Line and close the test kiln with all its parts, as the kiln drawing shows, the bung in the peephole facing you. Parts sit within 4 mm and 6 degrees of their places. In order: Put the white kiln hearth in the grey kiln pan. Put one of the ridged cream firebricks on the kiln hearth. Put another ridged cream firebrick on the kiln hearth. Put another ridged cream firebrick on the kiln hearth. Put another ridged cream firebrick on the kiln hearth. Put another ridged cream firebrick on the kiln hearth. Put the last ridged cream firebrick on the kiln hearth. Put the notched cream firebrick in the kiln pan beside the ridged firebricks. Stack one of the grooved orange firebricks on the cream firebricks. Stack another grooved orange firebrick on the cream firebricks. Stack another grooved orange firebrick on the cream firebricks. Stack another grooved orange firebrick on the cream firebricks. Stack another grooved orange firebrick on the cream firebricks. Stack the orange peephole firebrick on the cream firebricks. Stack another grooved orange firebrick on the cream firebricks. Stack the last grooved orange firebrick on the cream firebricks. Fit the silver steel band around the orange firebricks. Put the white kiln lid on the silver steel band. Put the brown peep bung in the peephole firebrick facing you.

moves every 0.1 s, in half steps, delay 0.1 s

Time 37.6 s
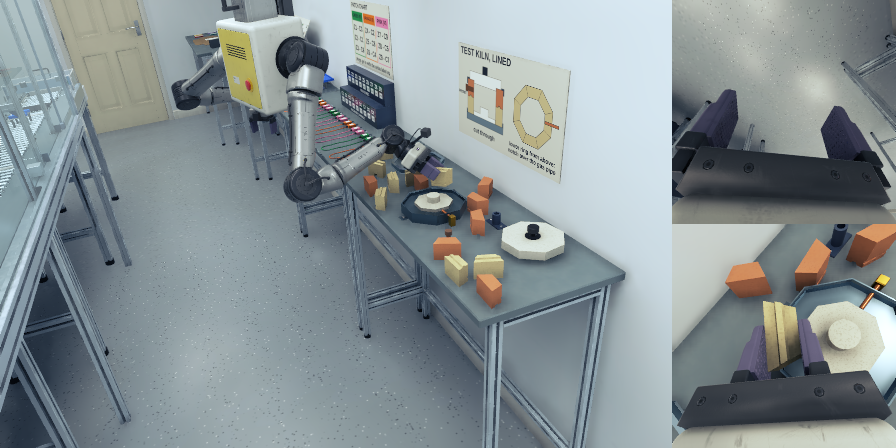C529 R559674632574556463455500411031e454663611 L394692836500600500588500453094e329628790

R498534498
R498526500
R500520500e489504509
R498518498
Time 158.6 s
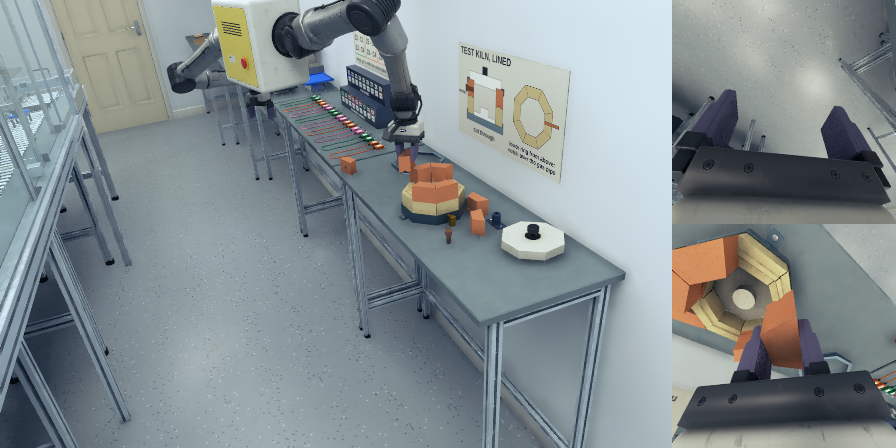C529 R534657623500600500410500544031e515541581 L394675836500600500588500453094e329611790

R504542498
R506538496
R504534496
R502528498
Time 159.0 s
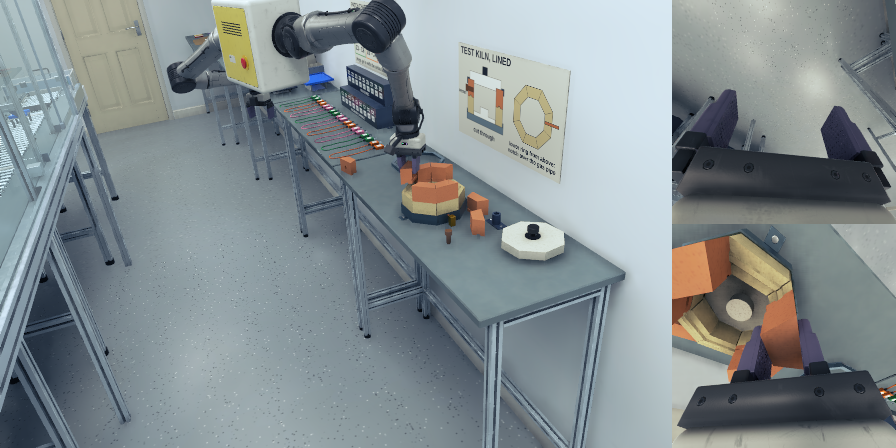C529 R535666622500600500410500544031e517551581 L394674836500600500588500453094e329611790

R500520500
R500514500
R500512500
R502510500
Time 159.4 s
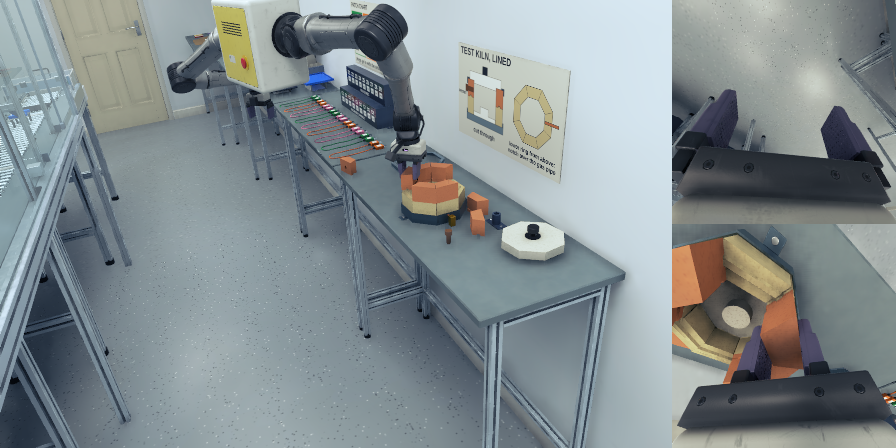C529 R535670622500600500410500544031e518556580 L394674836500600500588500453094e329611790

R502508500
hold
R500504502
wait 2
R500504502500500500515
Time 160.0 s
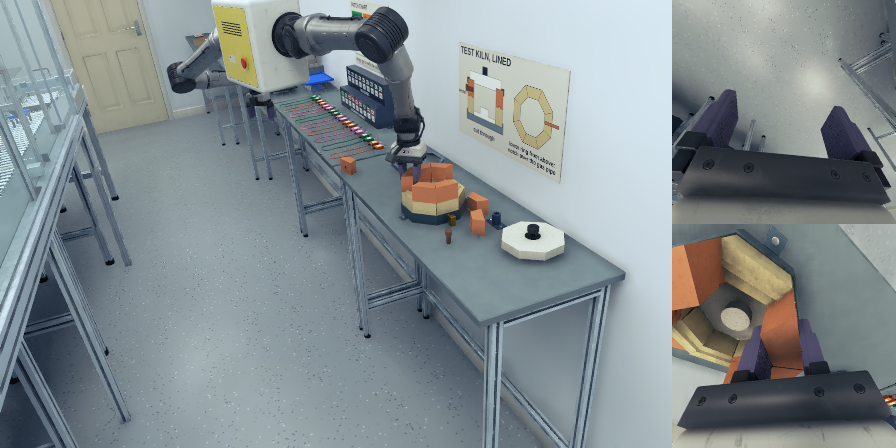C529 R536672622500600500410500544031e518558580 L394675836500600500588500453094e329611790

R500504500500500500512
hold
hold
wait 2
R500486502
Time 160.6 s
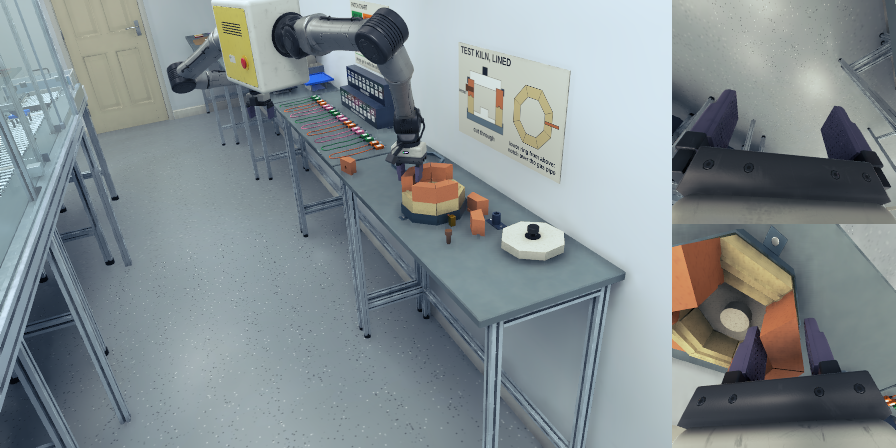C529 R536672622500600500410500544043e518558580 L394674836500600500588500453094e329611790

R500464502
R495448518500496500500
R489446545500486500500
R479464575500476500505
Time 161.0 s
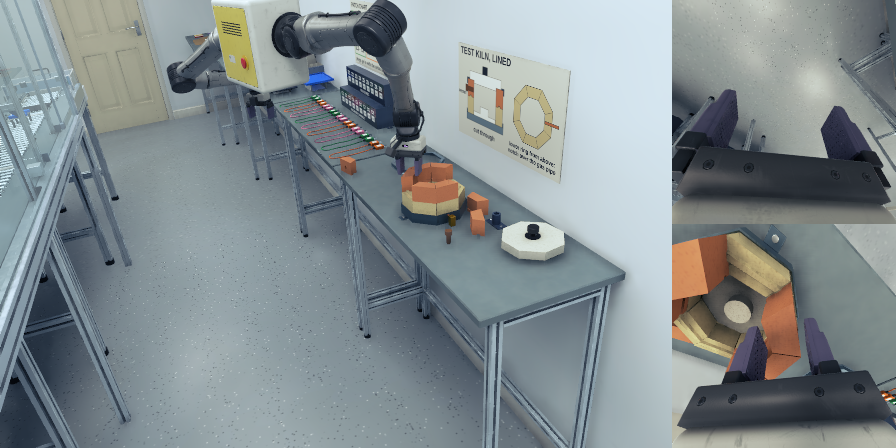C529 R535666624500600500410500543043e517553581 L394674836500600500588500453094e329611790

R472492592500470500500
R468510598500466500500
R466516600500466500500
R464516598500468500505
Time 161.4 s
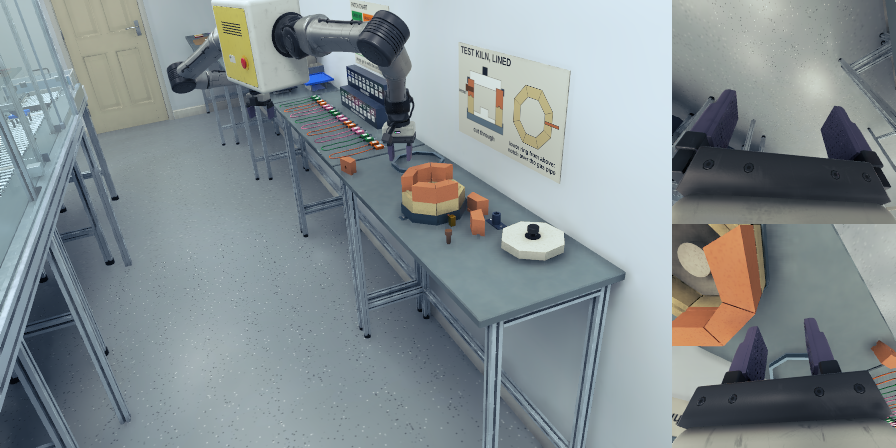C529 R530662642500600500403500523043e520563581 L394674836500600500588500453094e329611790

R460518598500468500500
R456518595502468500500
R452518593502470500500
R448516591500470500500e510618563
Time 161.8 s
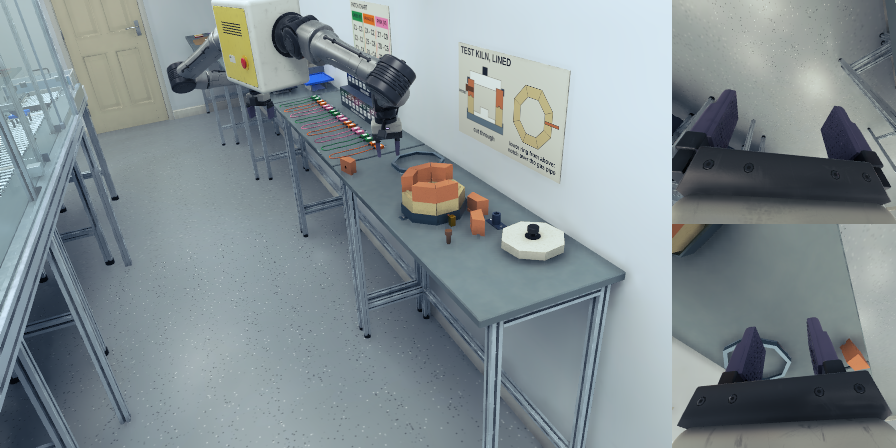C529 R521666663500600500400500500048e522589587 L394674836500600500588500453094e329611790

R444514589500470500503
R442514589500470500500
R439518586500470500494
R437518584500470500500
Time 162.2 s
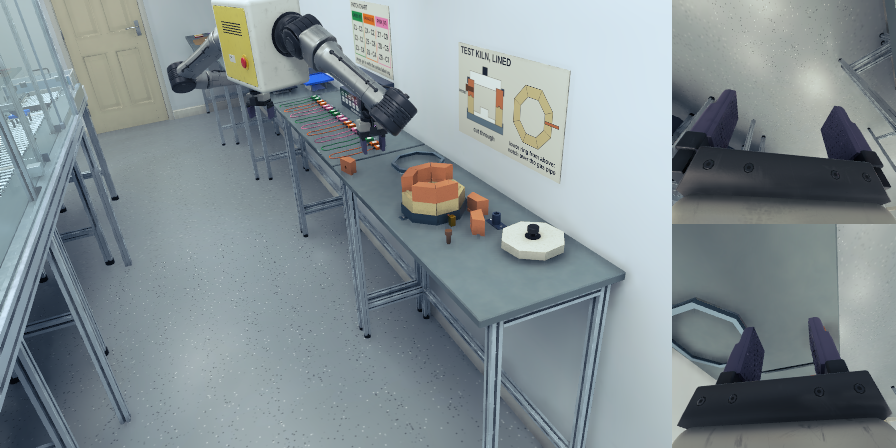C529 R508669684500600500403500475051e523619607 L394674836500600500588500453094e329610790

R435516582500472500500
R437518576500474500500
R442526567500476500500
R455532549500482500500
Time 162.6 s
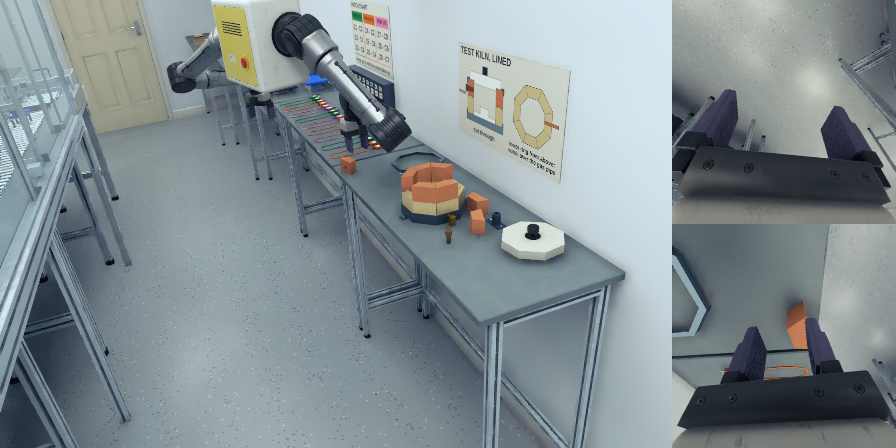C529 R496673699500600500410500457045e521632622 L394674836500600500588500453094e329610790

R472536528500488500500
R485528511
R494514502
hold
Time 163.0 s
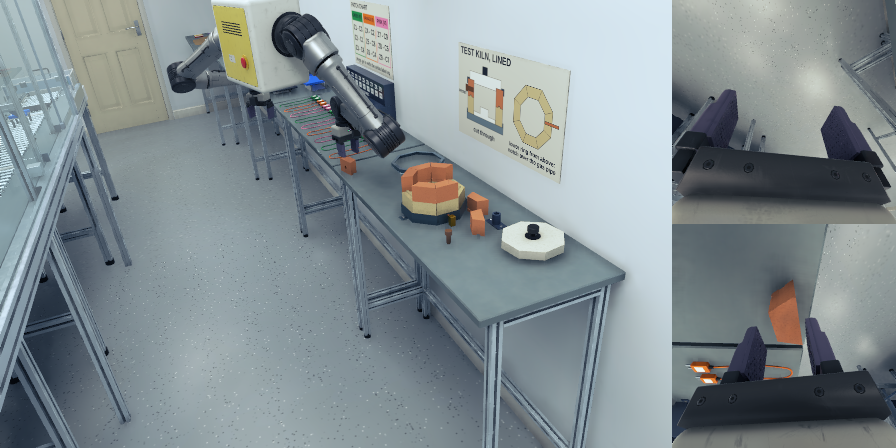C529 R489679707501600500414500449045e518639631 L394674836500600500588500453094e329610790

hold
hold
R500512500500498500500
R498524502
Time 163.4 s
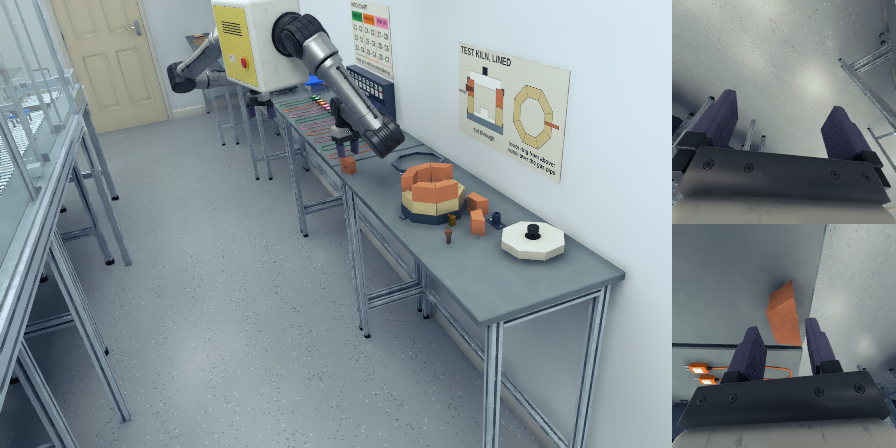C529 R489680707500600500414500449045e518639630 L394674836500600500588500453094e329610790

R498534502
R498536500500500500492
R498530498
R498522500
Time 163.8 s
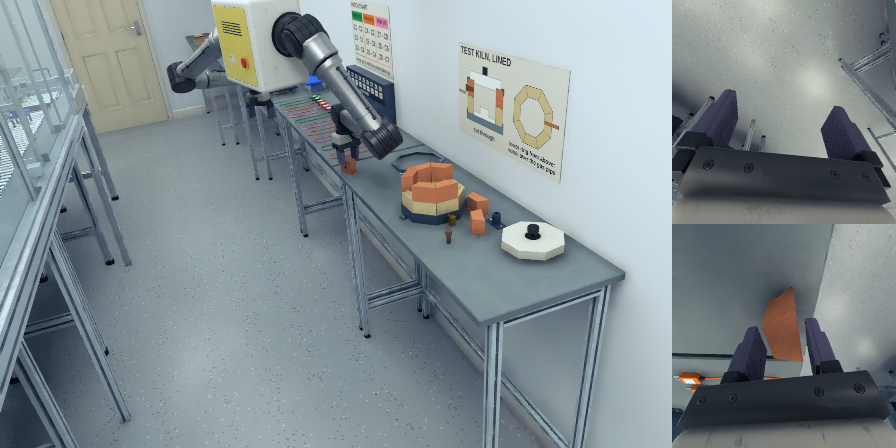C529 R489687707500600500415500448045e516640630 L394674836500600500588500453094e329610790

R500512500
hold
hold
R500500500500500500484
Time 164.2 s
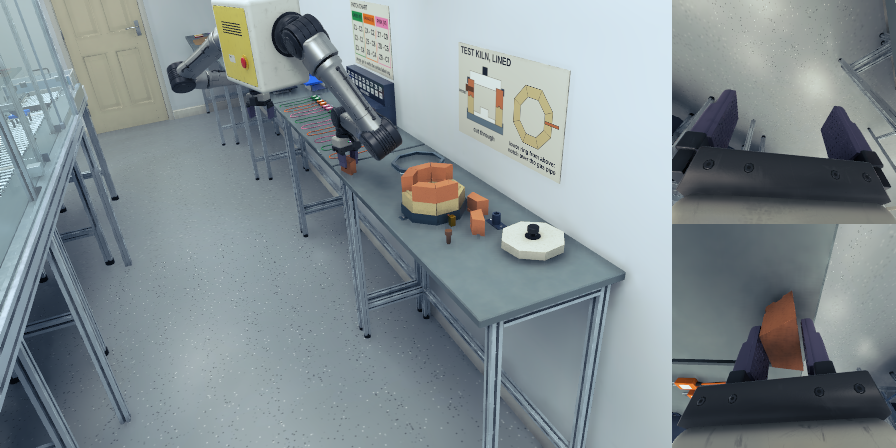C529 R489689707500600500415500448037e516640630 L394674836500600500588500453094e329610790

hold
hold
hold
R500496500
R500474500
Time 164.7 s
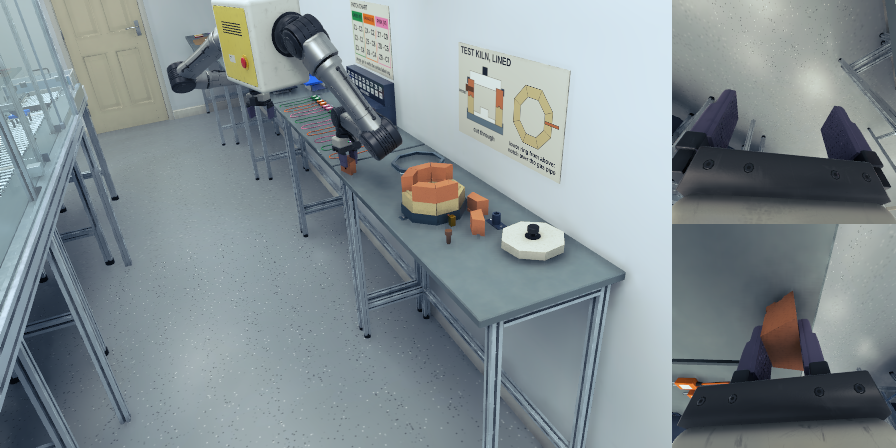C529 R489689707500600500415500448031e516640630 L394674836500600500588500453094e329610790

R502450498
R508432493
R517430483
R526448476500502500500
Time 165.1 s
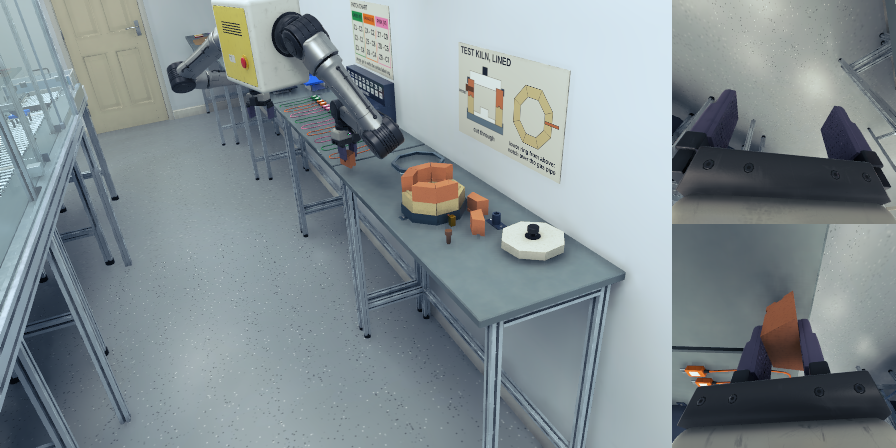C529 R489680706500600500415500448031e518639630 L394674836500600500588500453094e329610790

R530472474
R519490483
hold
hold
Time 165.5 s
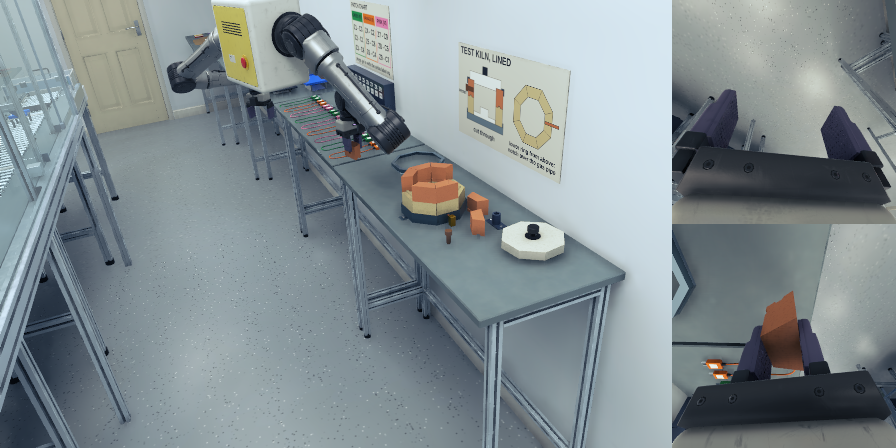C529 R494673701500600500414500449031e521634625 L394675836500600500588500453094e329610790

hold
R519494483500502500500
R538488466
R557482449500504500500
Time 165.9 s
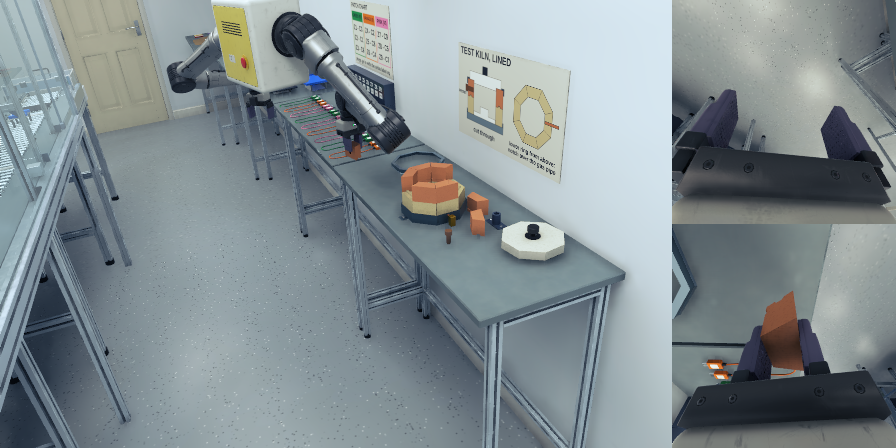C529 R496672701500600500414500449031e522633623 L394674837500600500588500453094e329610790

R570478438
R576474431500504500500
R575472426500506500500
R573474424
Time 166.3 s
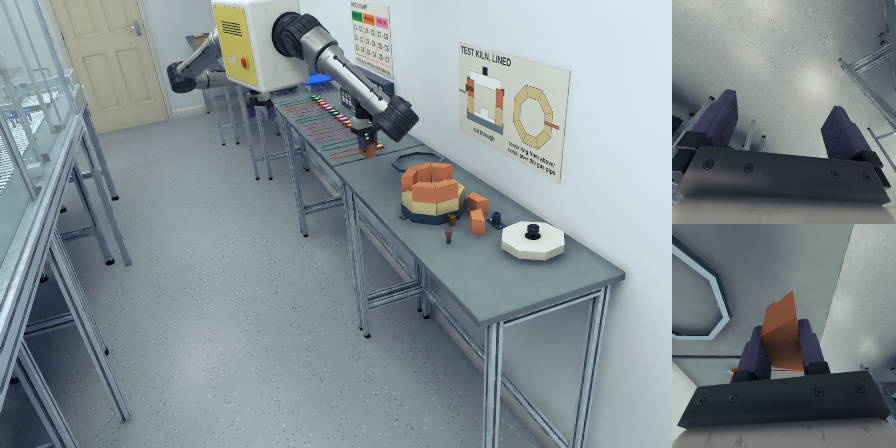C529 R512667686500600500412500452031e527612604 L394674836500600500588500453094e329610790

R571474424500504500500
R567472420500506500500
R563470416500506500500
R558468411500506500500
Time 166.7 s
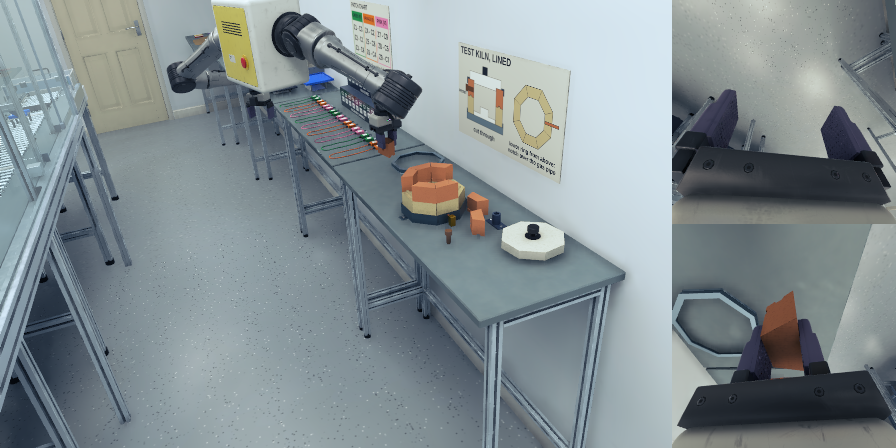C529 R525662672500600500411500455031e527595592 L394674836500600500588500453094e329610790

R552464409500506500500
R544464407500506500500
R536466404498506500500
R526464401498506500500
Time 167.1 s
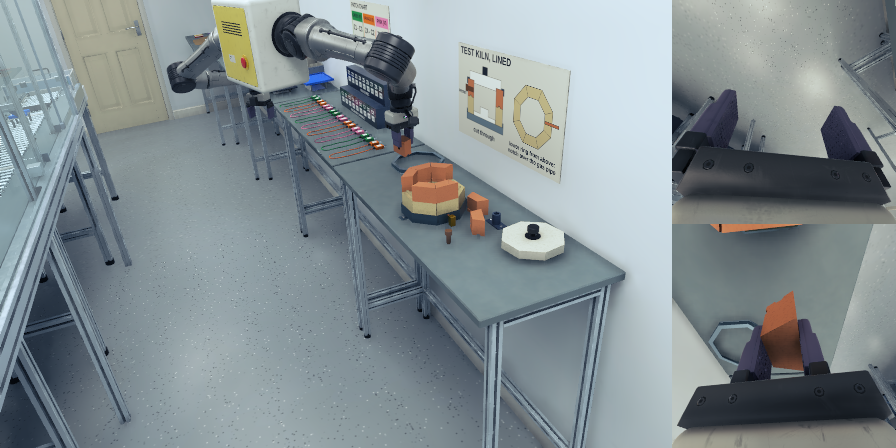C529 R536655652500600500409500459031e521569582 L394674836500600500588500453094e329610790

R514462401500506500500e453388487
R502462400500508500500
R490464399500508500500
R480472401500506500500
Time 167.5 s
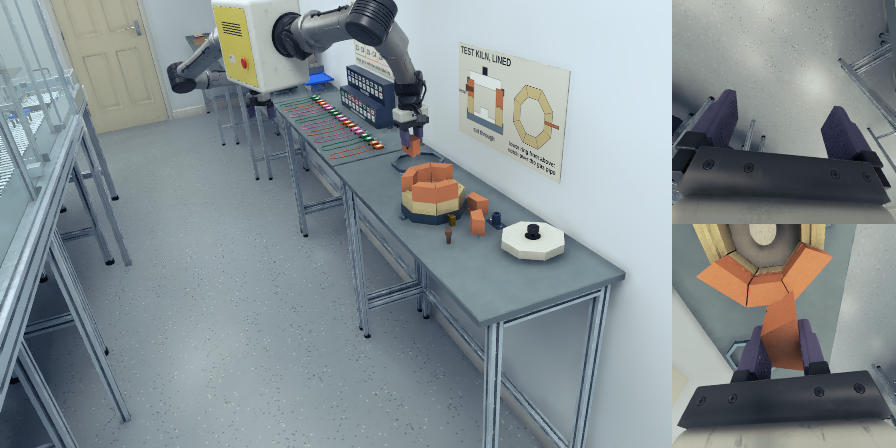C529 R539647631500600500407500463031e511544579 L394675836500600500588500453094e329611790

R476486404500506500500
R479518425500506502500
R485548449
R491556475
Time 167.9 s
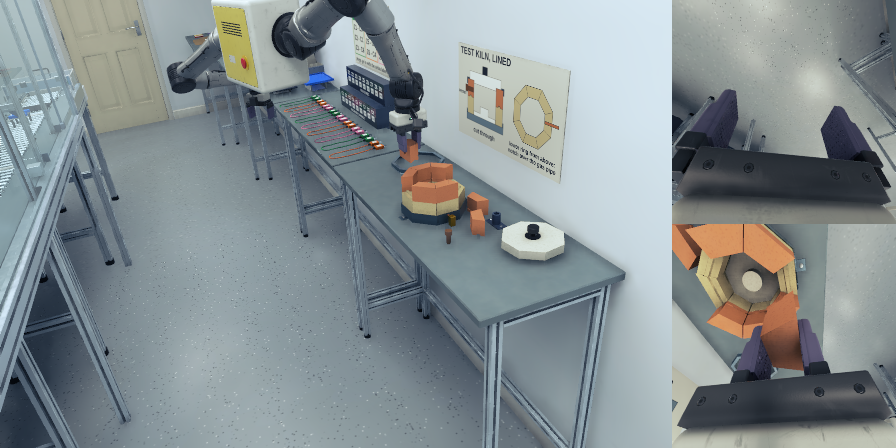C529 R535645611500600500405500468031e504529580 L394674836500600500588500453094e329611790

R495546492
R498524498
R500508500
hold
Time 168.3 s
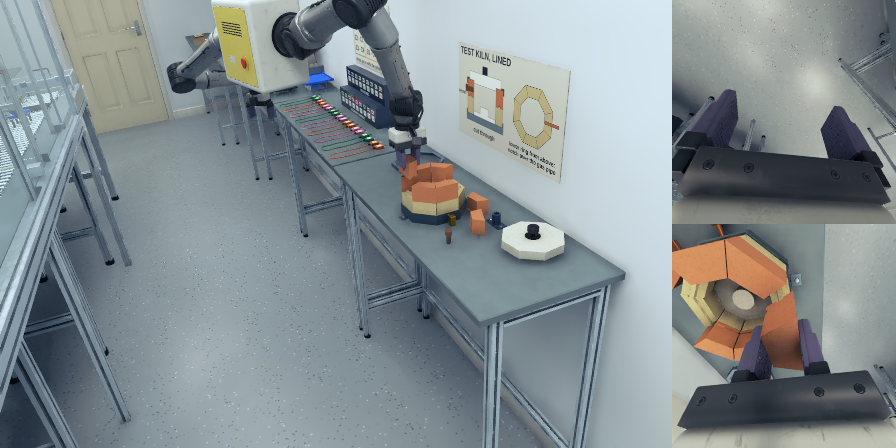C529 R533654608499600500405499468031e507536579 L394674836500600500588500453094e329611790

hold
R500520502
R500542502500502498500
R502548504
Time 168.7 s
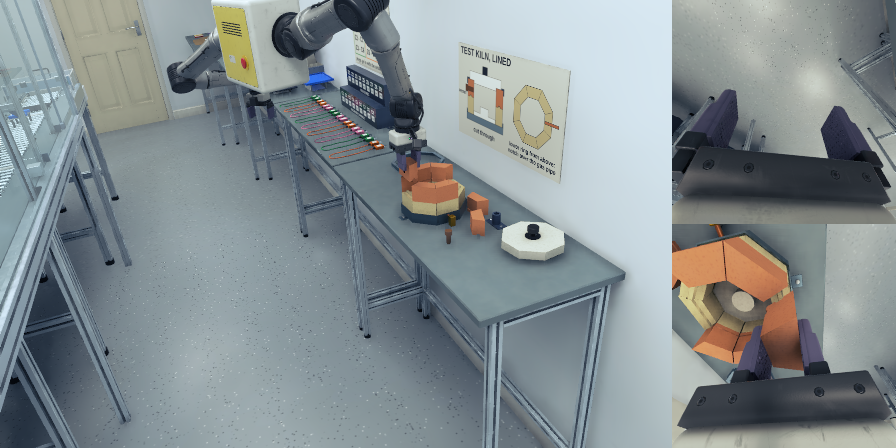C529 R534657608500600500405500468031e508538579 L394675836500600500588500453094e329611790

R506544504
R508538502
R504532500
R500524500
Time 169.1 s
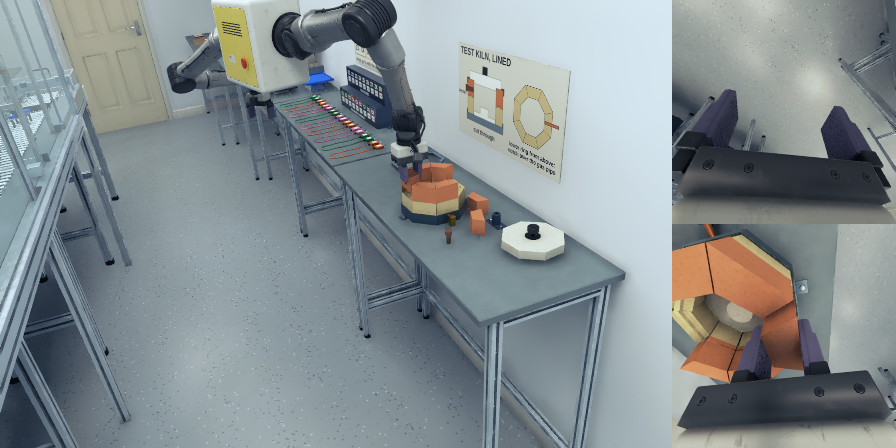C529 R535667609500600500405500469031e512549578 L394674836500600500588500453094e329611790

R498520502
R500516500
R500512500
R500510500
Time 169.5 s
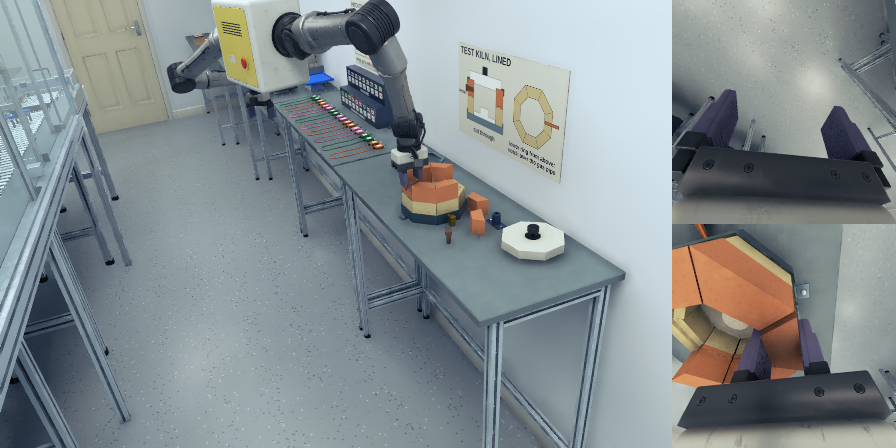C529 R535671609500600500405500469031e513551578 L394674836500600500588500453094e329611790

R500508500
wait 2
R500504500500498500515
R500504500500498500513
R500504500500500500500
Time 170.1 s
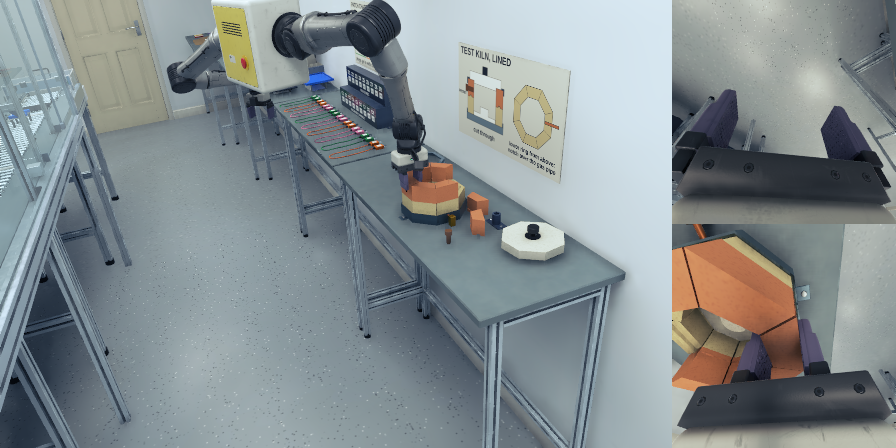C529 R535672609500600500405500468031e514553578 L394674836500600500588500453094e329611790

hold
hold
hold
R500486500
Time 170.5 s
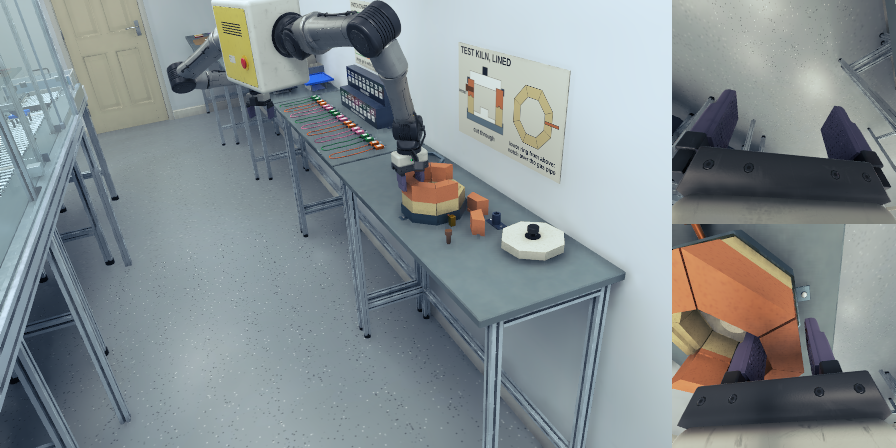C529 R534672609500600500405500469044e514553578 L394674836500600500588500453094e329611790

R500462500
R522450495502498502500e482460497
R561456492506494504500
R593466492510492505504
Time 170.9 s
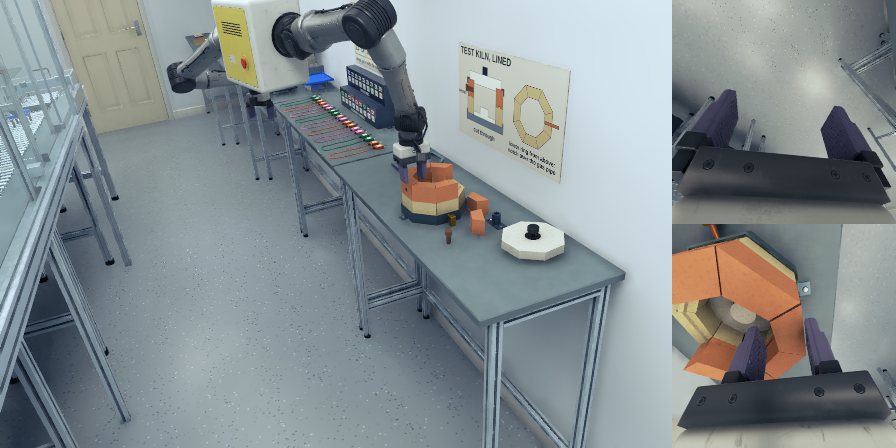C529 R540664608499600501406500467044e511547578 L394674836500600500588500453094e329611790

R605474492512492505500
R609482493512492505500
R609490495510492503500
R607508495510492503500
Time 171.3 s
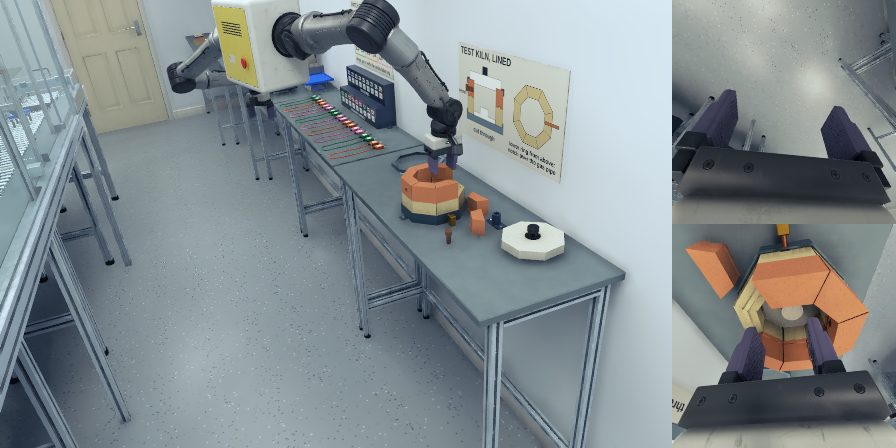C529 R560660606496600509408499462048e513551578 L394674836500600500588500453094e329611790

R599534492510492503500
R579558491508492502500
R549574493
R524574497502498500503
